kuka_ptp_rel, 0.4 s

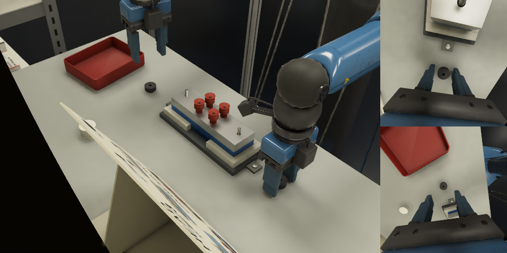R joints -4 2 107 0 -109 -74, 441 -193 108, 1 0 -100, -98 22 -1, 53. L joints -3 2 90 0 -92 91, 448 197 14, 0 0 -100, -100 3 0, 43. Torso joints 819. Base. Camera 920 455 608, -51 -54 -67, -73 68 1

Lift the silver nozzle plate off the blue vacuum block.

L: PTP_REL {A1 -0.11, A2 -0.09, A3 4.08, A4 0.00, A5 -3.99, A6 0.10}
